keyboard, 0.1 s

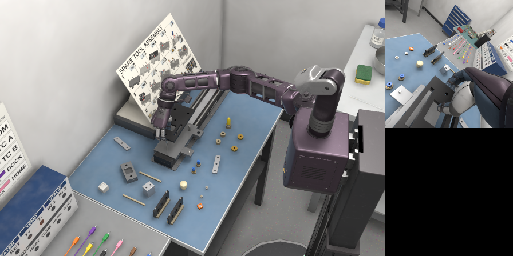R -123 1386 1184, 6 100 5, -43 7 -90, 36, tips 12 14 105, 19 62 105, 4 62 105, -8 36 47, -18 35 43. Base. Camera 2391, -1 75 66, 100 2 0

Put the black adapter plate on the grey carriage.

> d1 f1 x15
